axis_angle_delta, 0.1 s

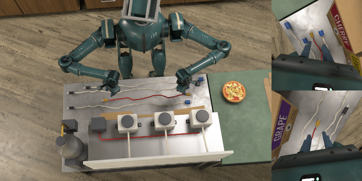R 383 -245 136, 8 -23 -97, -80 -59 8, 37. L 425 234 154, 9 22 -97, 79 -61 -7, 37. Base. Camera 1005 -98 1804, -35 1 -94, 10 100 -2

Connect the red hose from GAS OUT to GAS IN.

right position: 0.3 -0.9 -1.4; rotation: -0.21 -0.18 -0.96 9.3
left position: -0.4 1.0 -1.9; rotation: 0.20 -0.15 0.97 9.1
base: 0.0 0.0 0.0
